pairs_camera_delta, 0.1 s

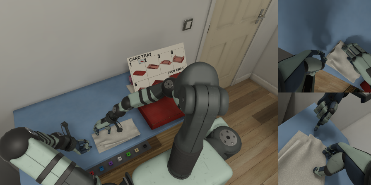R -201 228 1038, -4 71 70, -99 5 -10, 48, tips 12 9 105, 17 70 105, 3 69 105, -11 71 102. L -233 253 927, 84 -9 54, 28 -77 -57, 0, tips 27 -65 79, 24 -92 102, 5 -33 54, -8 -32 49. Base. Camera 911, 0 -71 -71

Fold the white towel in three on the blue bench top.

R: position x=+0 y=+1 z=+1 rotation rx=+0.0 ry=-0.1 rz=+0.0 grip=-3 thumb thumb_x=+1 thumb_y=+3 thumb_z=-1 index index_x=+0 index_y=-3 index_z=+0 middle middle_x=+0 middle_y=-1 middle_z=+0 ring ring_x=+0 ring_y=-4 ring_z=+0 | L: position x=+0 y=+0 z=+0 rotation rx=+0.1 ry=+0.0 rz=+0.1 thumb thumb_x=+0 thumb_y=+0 thumb_z=+0 index index_x=+0 index_y=+0 index_z=-1 middle middle_x=+0 middle_y=+0 middle_z=+1 ring ring_x=+0 ring_y=+0 ring_z=+0 | base forward=+0 left=+0 turn_left=+0.0
